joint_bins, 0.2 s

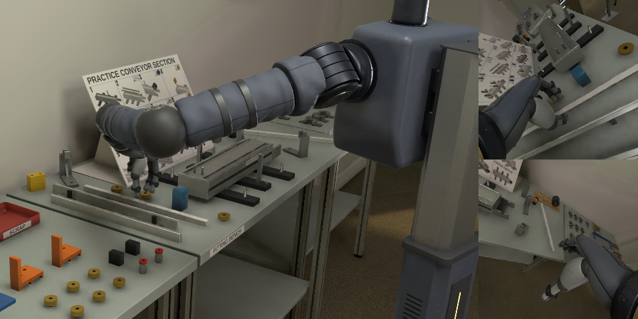R joints -7 52 38 130 62 -98 12, 390 -430 223, 0 0 -100, 100 0 0, 96, tips 15 -12 123, 21 106 124, 4 106 125, -13 107 122, -28 104 102. L joints 47 66 -62 90 107 -57 -63, 494 324 46, 0 0 -100, -32 95 0, 31, tips 15 -23 124, 24 -69 125, 6 -69 125, -10 -40 66, -21 -39 60. Torso joints 752. Base. Camera -747 1254 684, 67 -67 -33, -69 -72 7

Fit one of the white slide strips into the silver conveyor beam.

128 128 128 128 128 128 128 255 128 128 128 128 128 128 128 128 128 128 128 128 128 128 128 128 128 128 127 128 128 127 75 127 130 128 128 129 128 128 128 128 128 128 128 127 128 127 128 128 128 128
